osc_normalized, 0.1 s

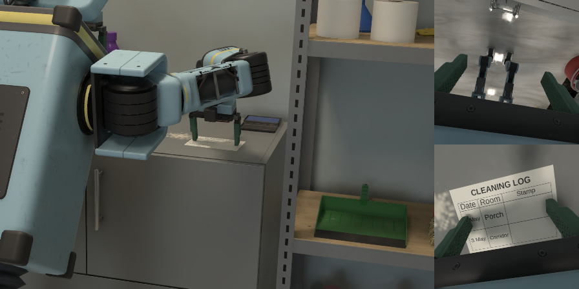R 693 -280 865, 30 -1 -95, -6 -100 0, 110. L 432 11 1099, 0 0 -100, 0 -100 0, 110. Camera -1193 -699 1380, 94 21 -27, 23 -97 4

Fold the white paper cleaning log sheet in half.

[-0.068, -0.043, -0.002, -0.005, 0.079, 0.048, -1.00, 0.000, 0.000, 0.000, 0.000, 0.000, 0.000, -1.00]
